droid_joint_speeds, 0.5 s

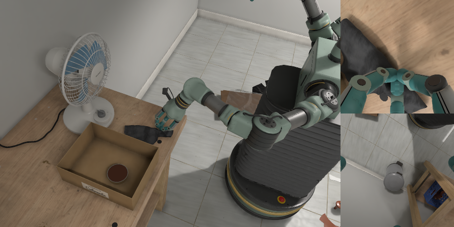R joints 143 6 -130 37 -103 158 46, 502 -146 352, 0 0 -100, 0 100 0, 142, tips 0 -82 147, 71 41 147, -71 41 147. L joints 115 59 -114 89 -127 85 -87, 604 471 26, 43 22 -87, -1 -97 -25, 0, tips 0 7 146, 6 -3 146, -6 -4 146. Torso joints 217. Camera 344 1147 939, 21 -62 -75, -92 -38 6

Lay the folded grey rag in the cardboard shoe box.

[0.00, 0.00, 0.00, -0.01, 0.00, 0.00, -0.01, 0.00, 0.000, 0.000, 0.000, 0.000, 0.000, 0.000, 0.000, 0.000, 0.000, -0.09, -0.18, -0.04, -0.09, -0.59, -0.03, 0.64, 0.78, 0.000, 0.034, 0.007, 0.035, -0.021, 0.010, -0.034, -0.021, 0.010, 0.000]
